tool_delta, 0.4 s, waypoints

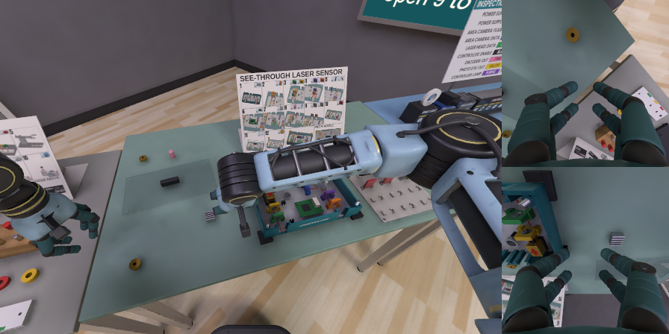R -43 445 290, -11 91 40, -96 0 -27, 42, tips 18 -29 131, 19 29 131, -19 29 131, -19 -29 131. L -387 433 188, 0 100 0, -55 0 -84, 20, tips 18 18 131, 19 -18 131, -19 -18 131, -19 19 131. Base. Head 0 47. Camera 549, 0 73 68, 100 0 0

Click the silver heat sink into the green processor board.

R479571553500500500501t500500500i500500500m500500500r500500500 L499500500500500500499t500499500i500500500m500500500r500500500 B500500500 E500500
